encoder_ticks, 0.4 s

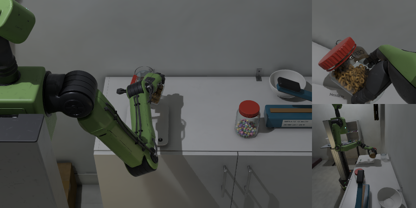R joints -2 27 106 -52 32, 532 -343 108, 32 -12 -94, 90 -28 34, 83, tips 16 0 125, 21 99 126, 4 95 126, -13 96 121. Torso joints 780. Camera -877 -437 1401, 72 4 -69, 3 -100 -3
2027,2361,3253,1459,2411,83,16,0,125,21,99,126,4,95,126,-13,96,121,780

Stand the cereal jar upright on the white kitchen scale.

1957,2401,3275,1552,2598,68,17,37,122,20,82,129,4,86,126,-13,90,122,780
